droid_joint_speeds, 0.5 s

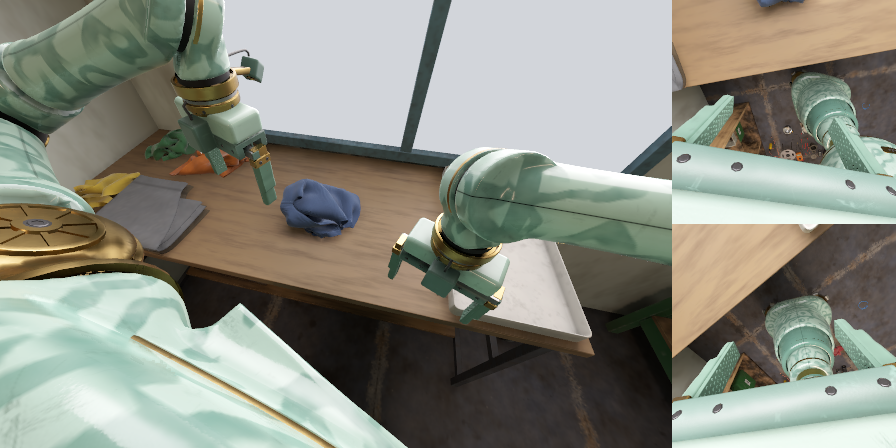R joints 104 8 -97 110 124 -99 132, 346 29 1007, 0 0 -100, 0 -100 0, 110. L joints 57 86 -24 139 163 -140 108, 283 348 1113, 0 0 -100, 0 -100 0, 110. Torso joints 339. Base. Head 37 50. Camera 125 43 1371, 51 39 -77, 60 -80 0

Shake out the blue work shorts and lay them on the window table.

[0.01, 0.01, 0.00, 0.02, 0.00, 0.00, 0.01, 0.00, 0.03, -0.02, -0.01, 0.02, 0.04, -0.04, 0.06, 0.00, 0.000, 0.085, 0.154, 0.302, 0.00, 0.00]
